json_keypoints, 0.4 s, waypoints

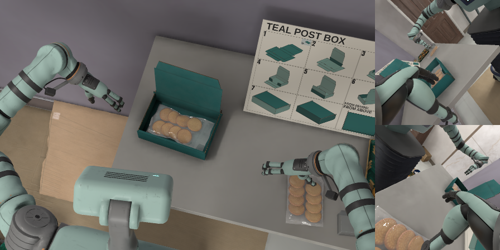R 452 -335 83, 1 1 -100, 2 100 1, 81, tips 13 -27 92, 17 106 93, 3 106 94. L 543 210 103, -2 -17 -98, 11 98 -17, 75, tips 12 5 105, 18 -83 106, 3 -83 106. Base. Camera -71 -190 1413, 42 11 -90, 24 -97 0
{"right": {"points": [451.3, -336.5, 202.8, 451.1, -385.5, 82.3, 452.9, -284.9, 83.3], "thumb": [12.9, -27.4, 92.3], "index": [17.4, 106.2, 93.0], "middle": [3.2, 106.4, 94.3]}, "left": {"points": [545.3, 230.4, 220.8, 548.2, 256.2, 94.3, 537.6, 163.0, 111.0], "thumb": [12.2, 4.8, 104.8], "index": [17.7, -82.8, 105.8], "middle": [3.2, -83.3, 105.7]}, "base": [0.0, 0.0, 0.000]}

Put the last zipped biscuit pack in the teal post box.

{"right": {"points": [441.7, -369.4, 185.0, 447.1, -419.5, 65.0, 437.0, -319.4, 64.9], "thumb": [12.6, -27.6, 92.1], "middle": [3.2, 106.7, 94.5]}, "left": {"points": [545.2, 230.6, 220.9, 548.0, 256.3, 94.4, 537.5, 163.3, 111.0], "thumb": [12.3, 3.8, 104.8], "middle": [3.3, -83.6, 105.5]}}
